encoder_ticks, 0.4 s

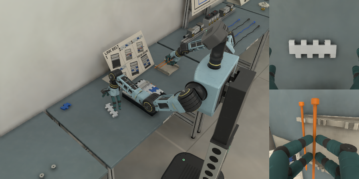R joints 38 81 -65 102 -133 39 51, 515 -447 59, 57 -10 -82, -81 14 -57, 2, tips 19 -9 130, 19 9 130, -19 8 130, -19 -10 130. L joints 47 -6 -7 55 -10 -100 165, 608 196 75, 8 19 -98, 92 -38 0, 112, tips 19 79 124, 19 -79 123, -19 -79 123, -19 79 123. Torso joints 787. Base. Camera -215 1156 1327, 41 -62 -67, -83 -55 0
2486,2969,1307,3210,539,2492,2625,2,19,-9,130,19,9,130,-19,8,130,-19,-10,130,2585,1982,1965,2678,1930,915,3922,112,19,79,124,19,-79,123,-19,-79,123,-19,79,123,787,0,0,2048

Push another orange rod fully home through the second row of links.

2489,2982,1311,3248,536,2521,2641,0,19,-4,128,19,4,128,-19,3,128,-19,-4,128,2584,1982,1965,2679,1930,915,3922,112,19,79,123,19,-79,123,-19,-79,123,-19,79,123,787,0,0,2048
